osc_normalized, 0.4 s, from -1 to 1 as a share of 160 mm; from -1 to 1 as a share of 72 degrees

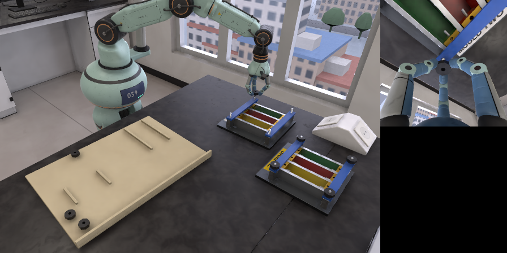R 612 287 100, 0 0 -100, -98 -22 0, 25, tips 0 -21 147, 18 10 146, -18 10 146. Base. Camera 1166 -777 733, -54 61 -58, 75 66 0

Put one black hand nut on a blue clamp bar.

[0.000, 0.000, -0.032, 0.000, 0.000, 0.000, 0.85, 0.000, 0.000, 0.000, 0.000, 0.000, 0.000, 0.000, 0.000, 0.000, 0.000, 0.000, 0.000]
